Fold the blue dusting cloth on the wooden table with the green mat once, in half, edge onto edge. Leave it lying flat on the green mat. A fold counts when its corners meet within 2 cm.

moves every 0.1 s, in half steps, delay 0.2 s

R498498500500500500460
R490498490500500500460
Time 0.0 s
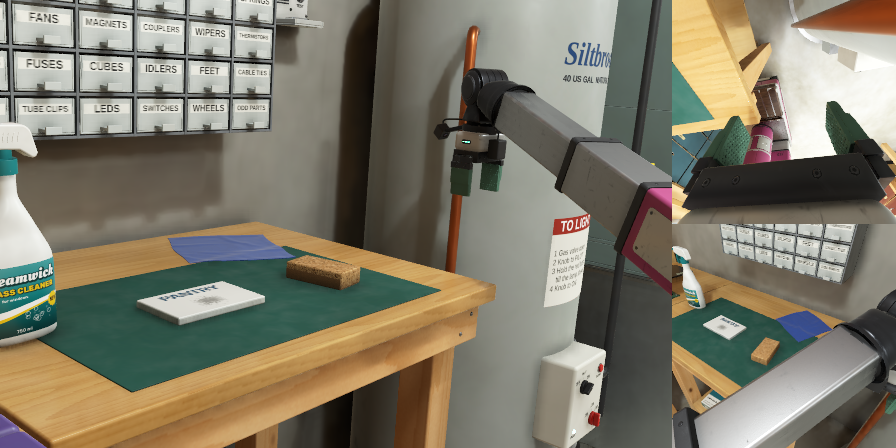C512 R569556603500600500567500574094e577515581

R477500475500498500460
R456502454500494500463
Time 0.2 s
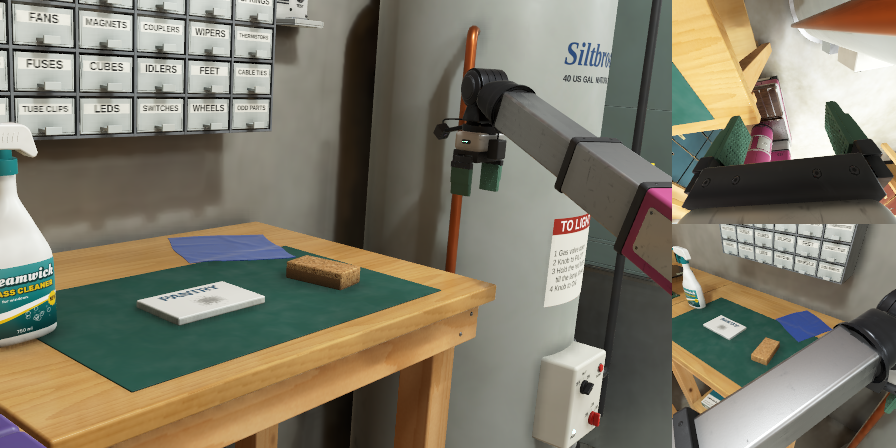C512 R568556602500600500567500574061e576515580

R437504433500492500500
R419508421500492500500
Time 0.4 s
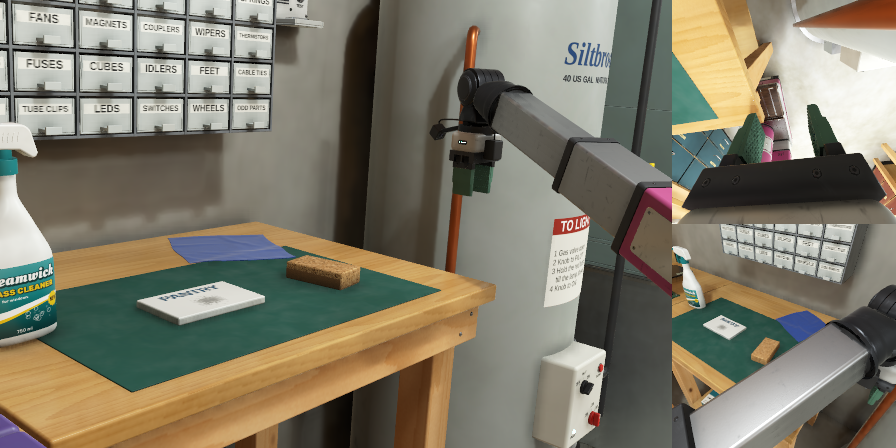C512 R564556597500600500565500576024e573515576

R407510416500492500500
R399512418500492500500
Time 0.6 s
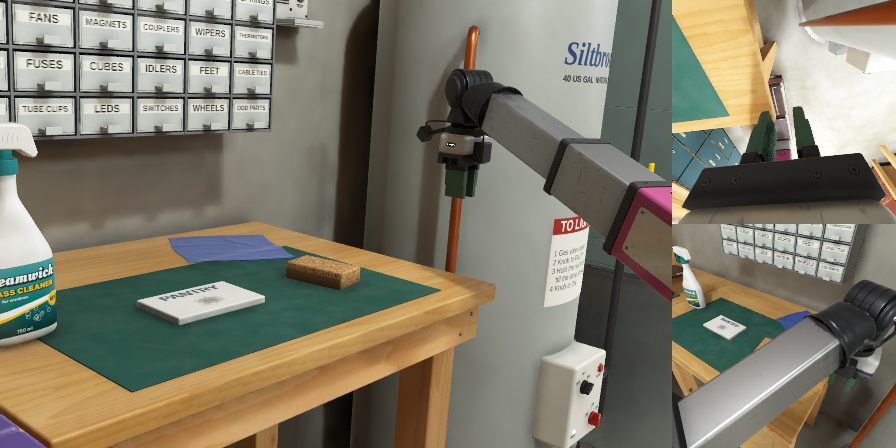C512 R556557589500600500563500578024e566516567

R393514426498490500500
R389518435498490502500
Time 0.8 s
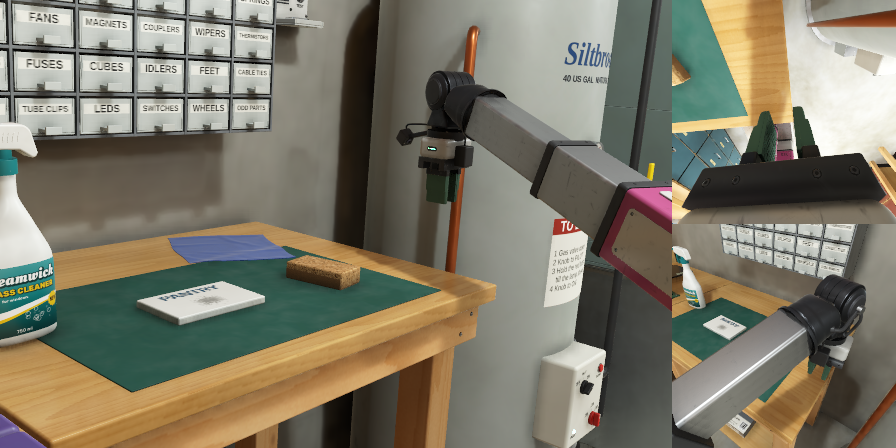C512 R545558579501600501561499579024e556518559

R384518441500490502500
R380520449500492500500
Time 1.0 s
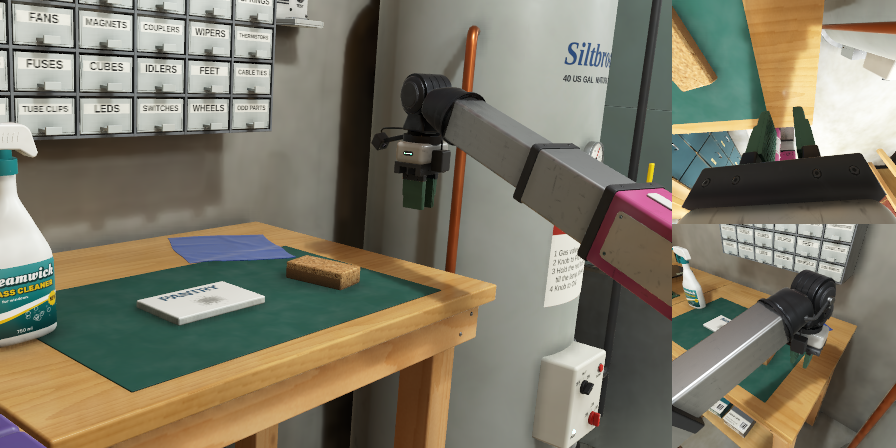C512 R533560572500600500558500582024e546519553

R378520459500492500500
R375518471498490502500
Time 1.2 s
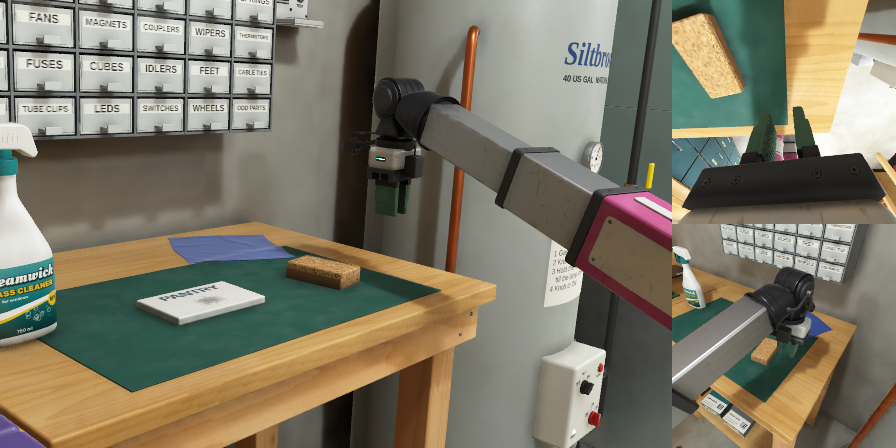C512 R520563566501600501555499584024e534521547

R373518479498490502500
R370520489500490500500
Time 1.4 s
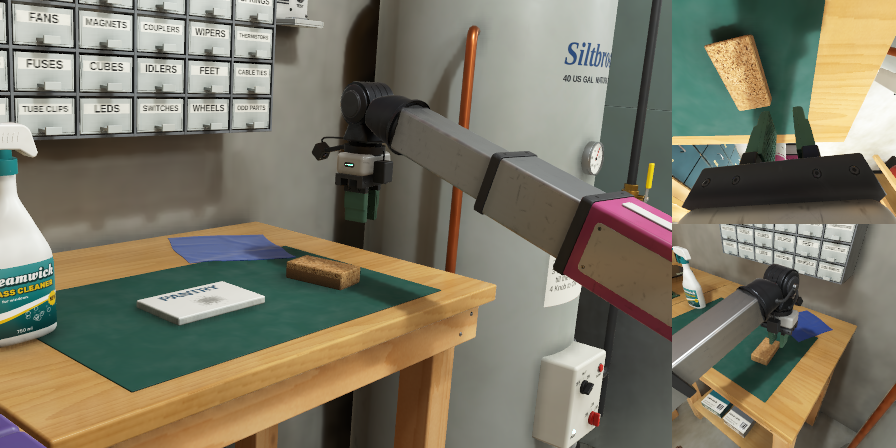C512 R507565562500600500552500586024e522523545

R370520495500490500500
R372518503500492502500
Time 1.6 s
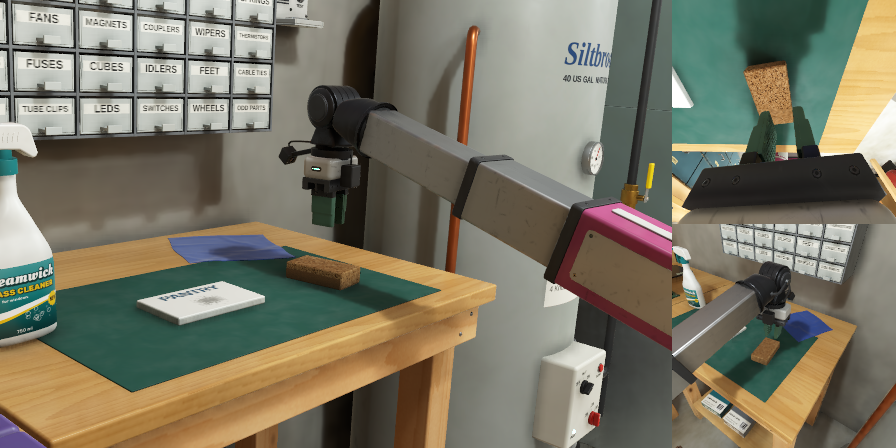C512 R493567561501600500549499587024e509525543

R375518511500492502500
R381518517500492500500
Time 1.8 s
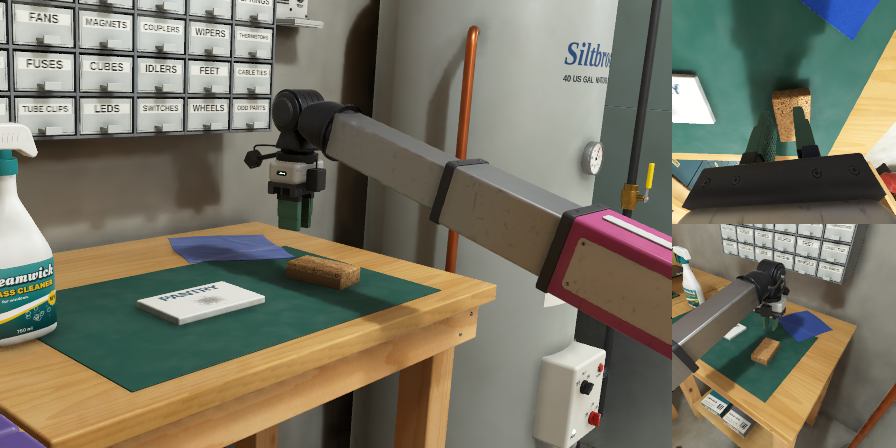C512 R479570560500600500546499589024e496527544

R389518521500492500500
R401520522500492502500
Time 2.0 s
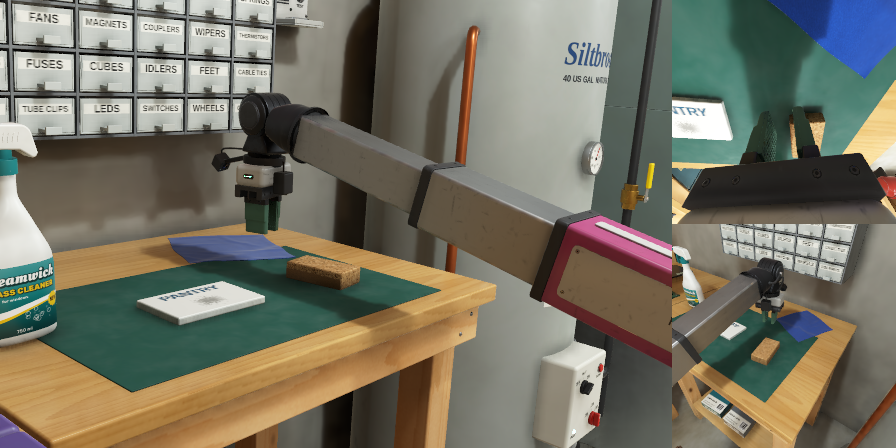C512 R466572562501600500543499590024e484528546

R415518523500492502500
R431514519
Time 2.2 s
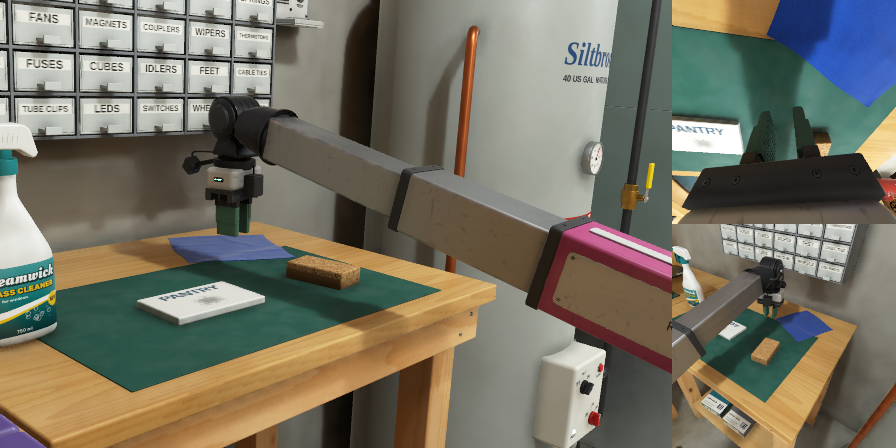C512 R455574564500600500540499592024e473530549

R445512516500496500500
R466508511
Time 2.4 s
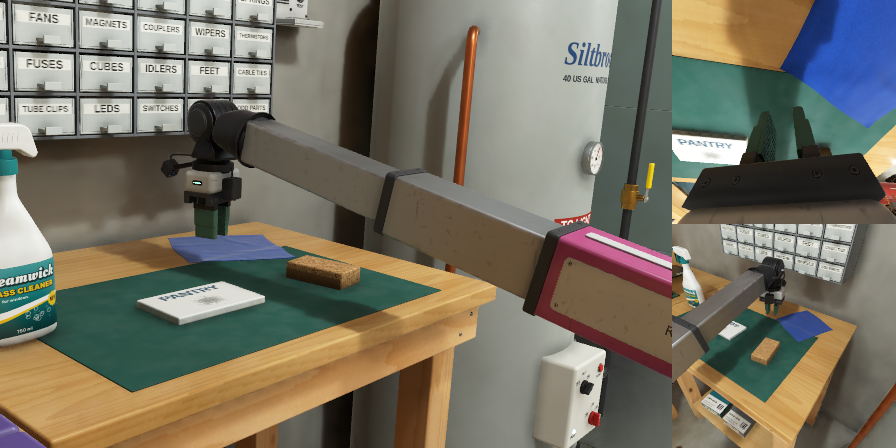C512 R447576566500600500538500592024e465532551

R486504505
hold
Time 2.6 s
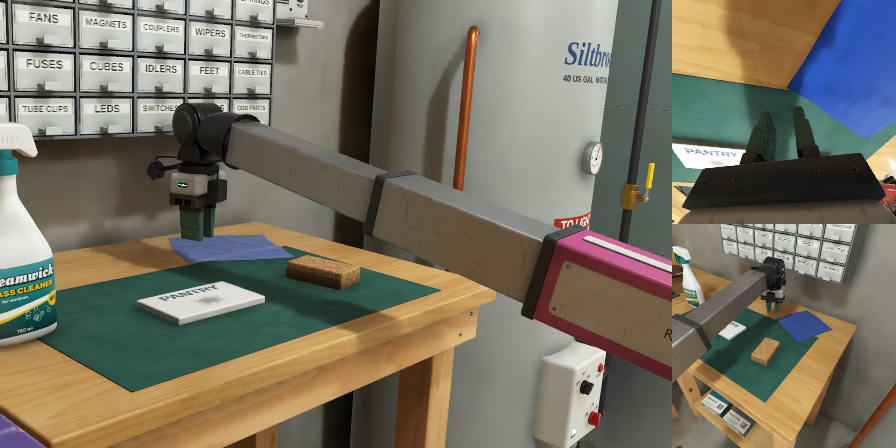C512 R442577567501600500537499593024e461533552

hold
hold
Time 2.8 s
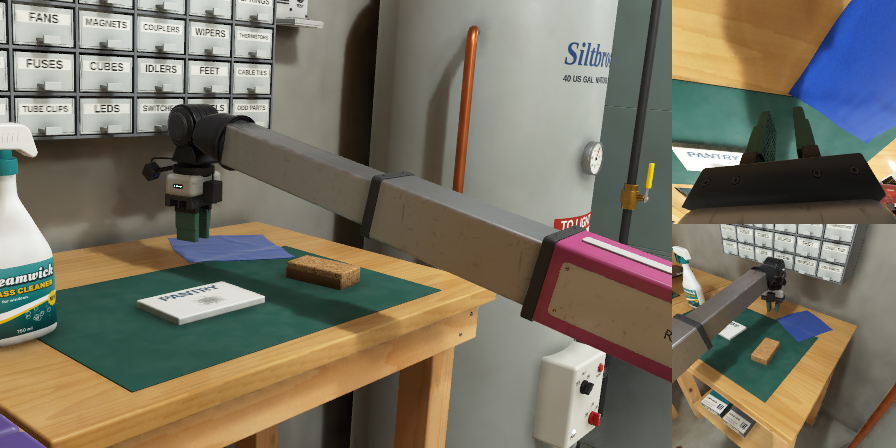C512 R442577568500600500537499593024e461533552

hold
R502496502
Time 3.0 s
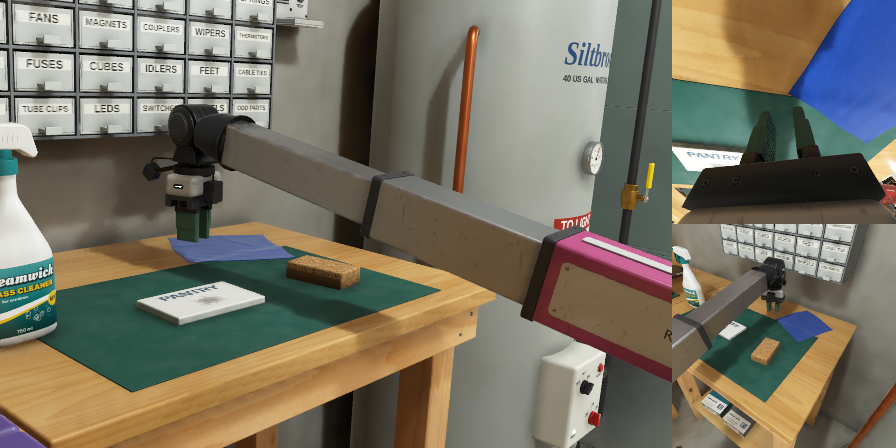C512 R442577568500600500537499593024e461533552

hold
hold
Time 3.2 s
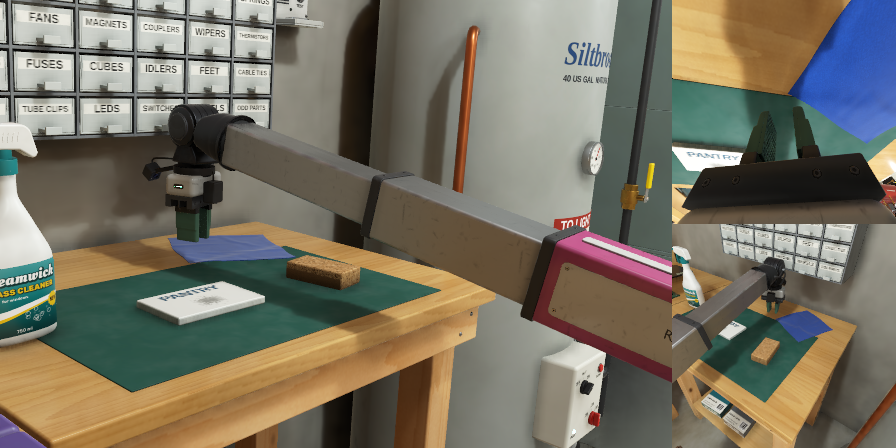C512 R442577568500600500537499593024e461533552

R500500502
R498512508
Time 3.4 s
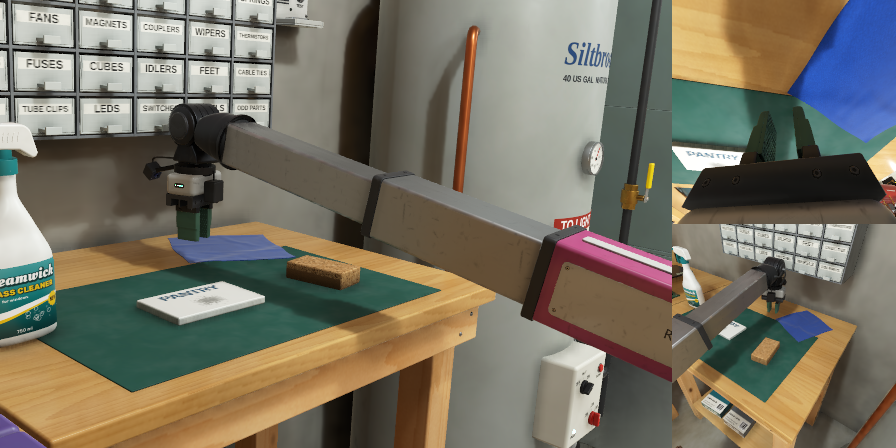C512 R442577568500600500537499593024e461533552

R495526516498498500500
R495534516
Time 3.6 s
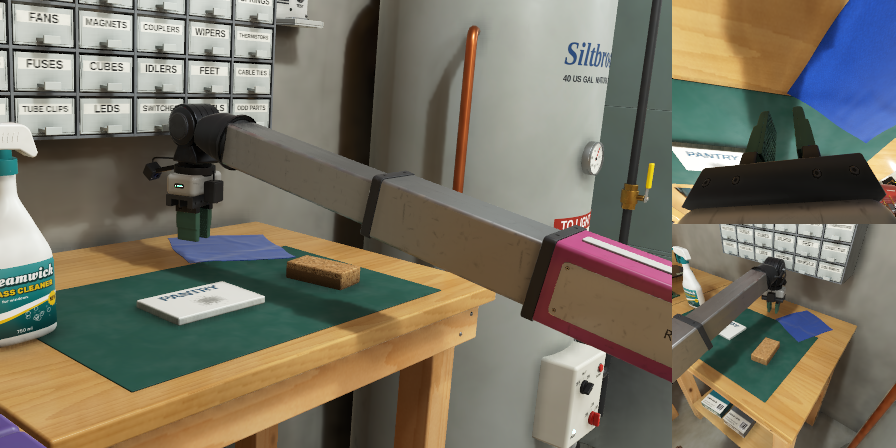C512 R442578568500600500537499593024e461534553

R497538514500500502500
R498540508
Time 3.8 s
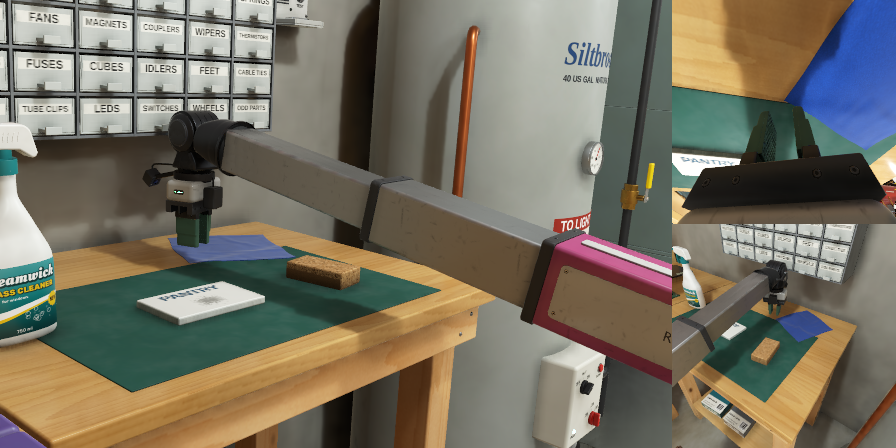C512 R442582570500600500536500593024e460537555

R498536504
R500526500
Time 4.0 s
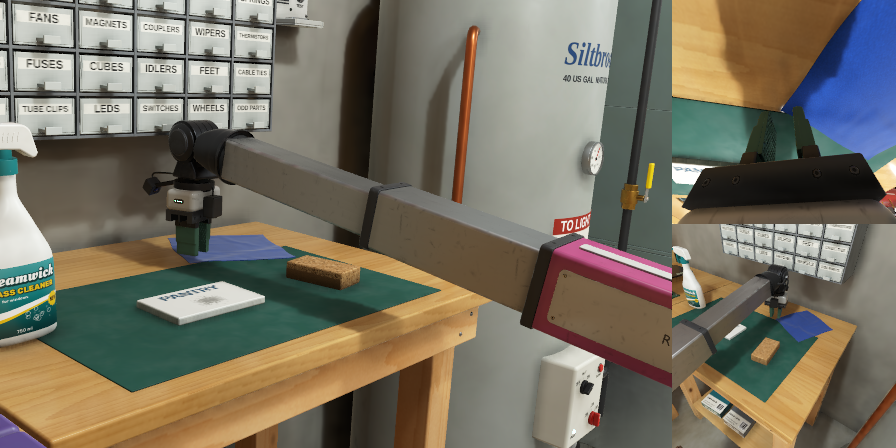C512 R441587571500600500537500593024e461542556

R500518500
hold
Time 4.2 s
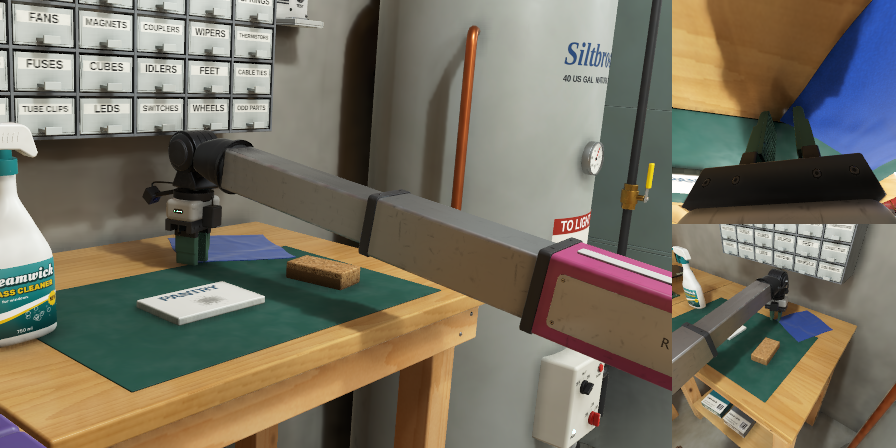C512 R441589571500600500537500593024e460544556

hold
R500510500498500500497
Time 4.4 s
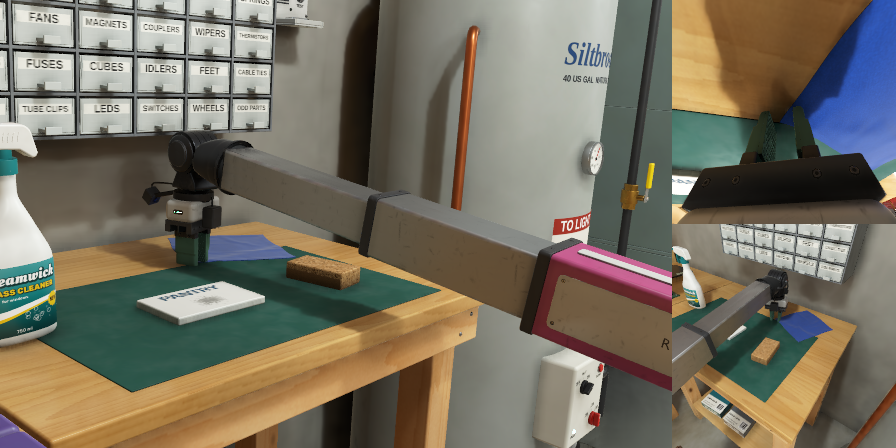C512 R441589571500600501537499593024e460544556

R500506500
R500504500498500502497
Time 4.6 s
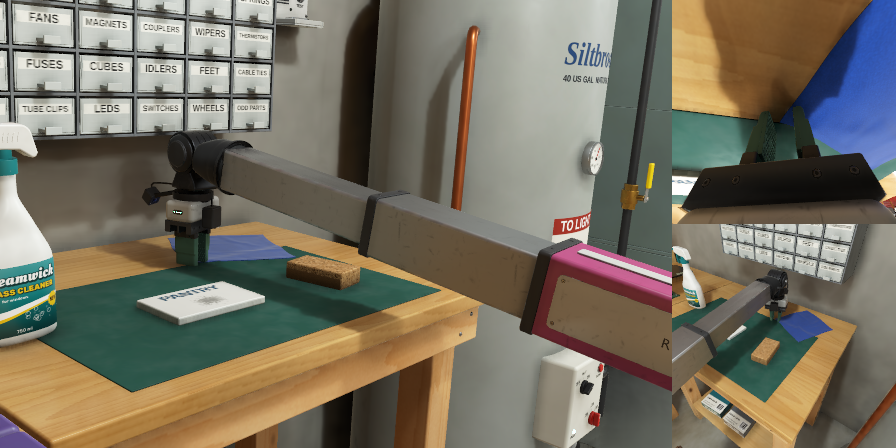C512 R441589571501600501537499593023e460544556

R500504498498500502497
hold
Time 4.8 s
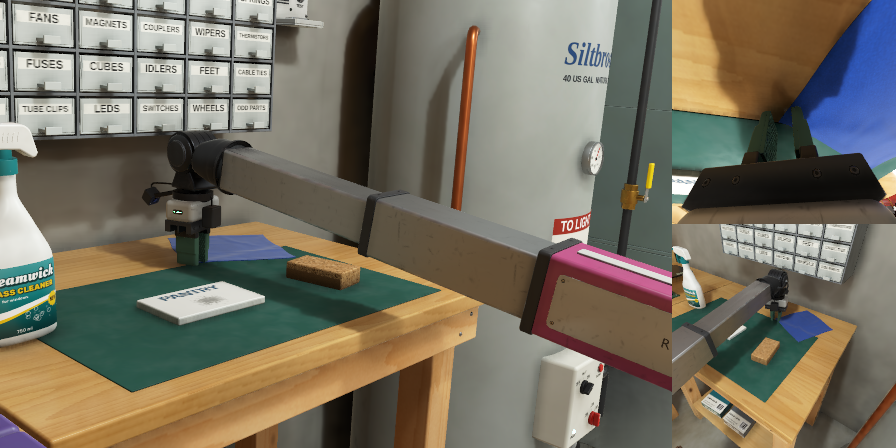C512 R441589572501600500537499593020e460544556

R500504496498500502497
hold
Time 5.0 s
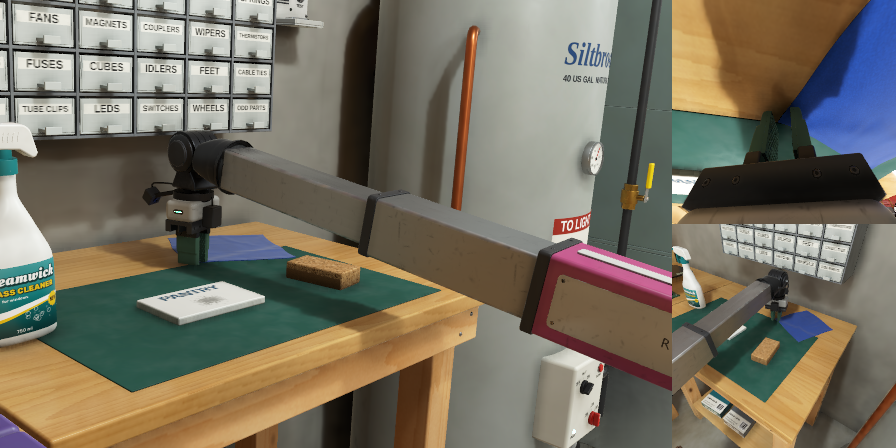C512 R441589572501600500536500593019e460544556

R498504496500500502497
hold
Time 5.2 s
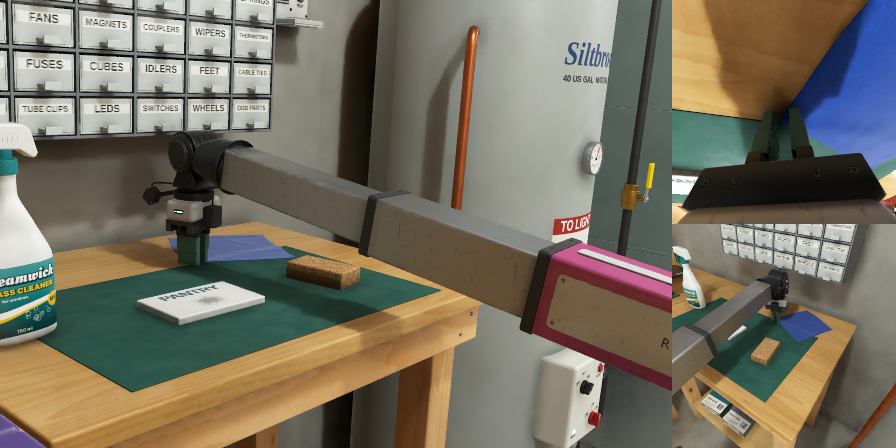C512 R442589572500600500536500593016e460544556

R498504496498502500497
hold
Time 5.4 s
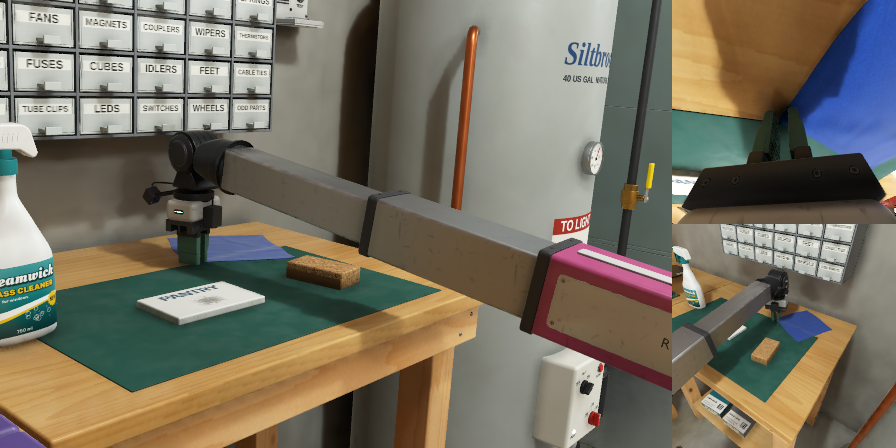C512 R442589572500600501536499593014e460544556

R500504498498500502497
hold
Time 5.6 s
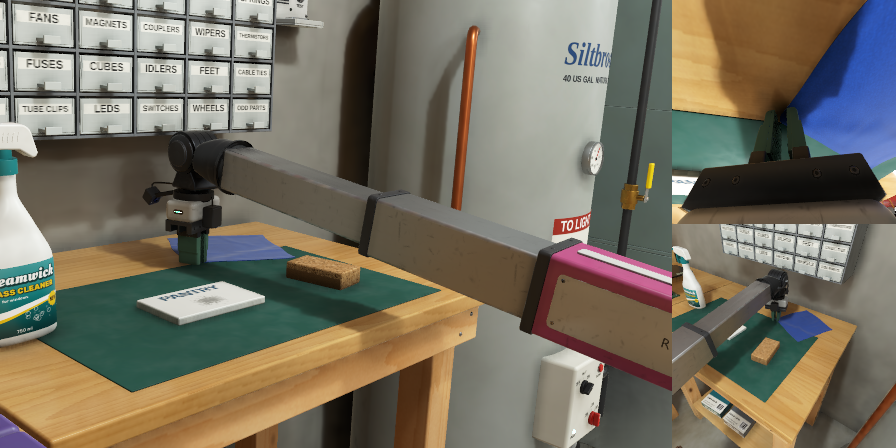C512 R441589572501600500537499593011e460544556

R498504496498500500497
hold
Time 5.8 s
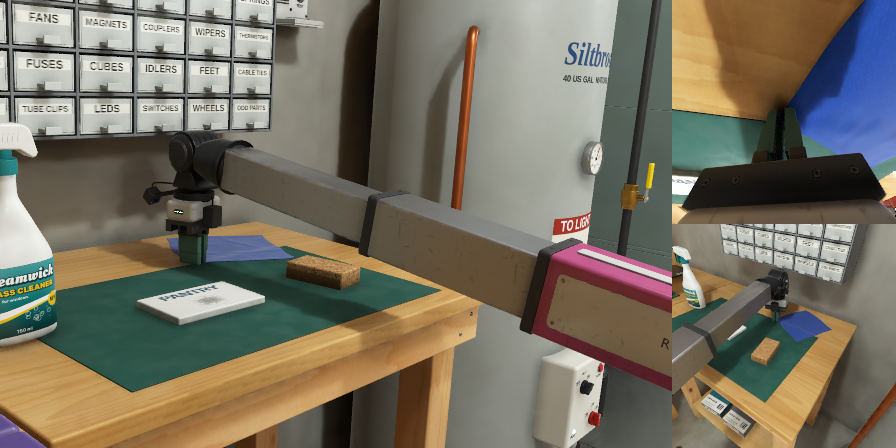C512 R442589572500600500537500593007e460544556

hold
R498490490
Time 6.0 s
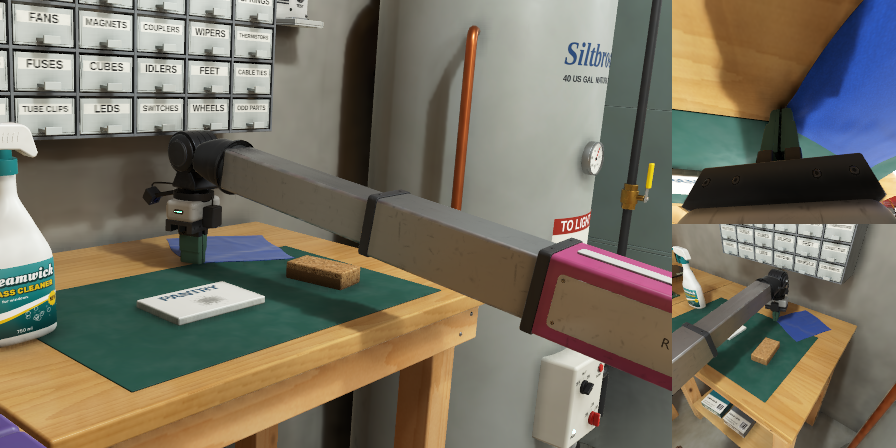C512 R441589572501600500537500593001e460544556

R497476480500498502500
R503464464500490502500
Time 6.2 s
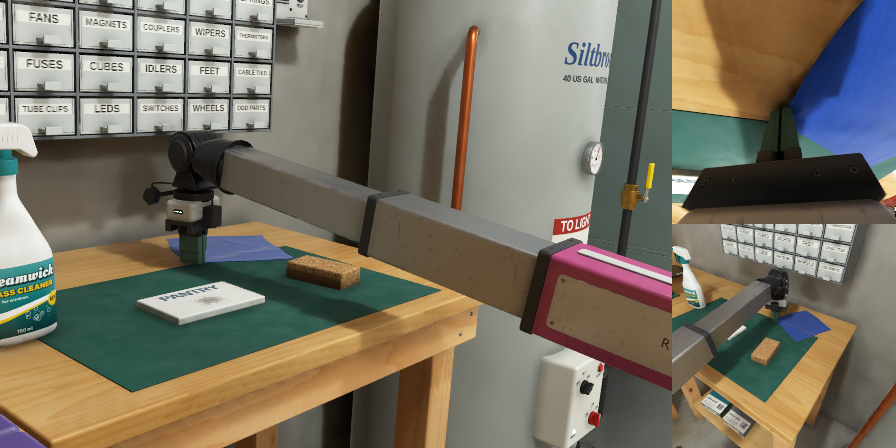C512 R441588571501600500537500593001e460543555

R512460448500482500500
R517464435500478500500
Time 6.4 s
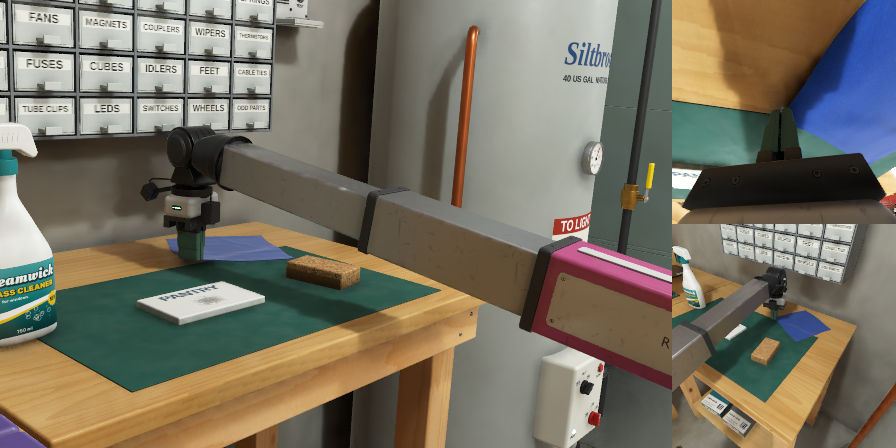C512 R441585567500600500534500594001e460540552

R517470427500478500500
R515472421498480500500
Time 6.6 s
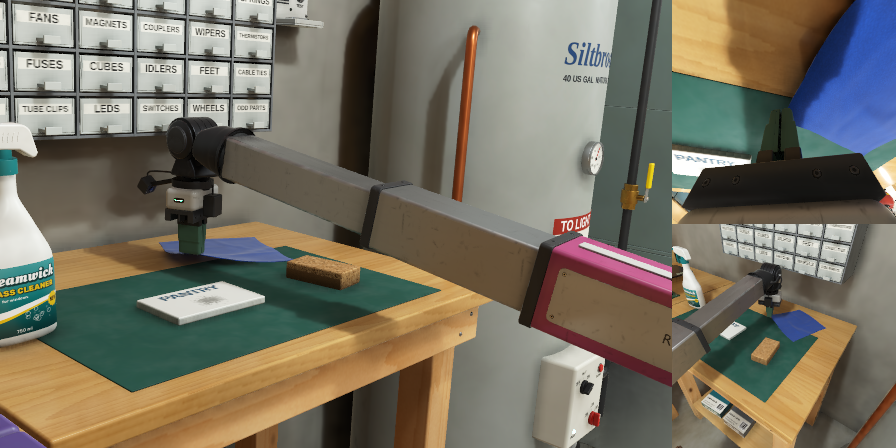C512 R443581560500600500526500597001e463536545

R515474421498482500500
R515478423500484500500
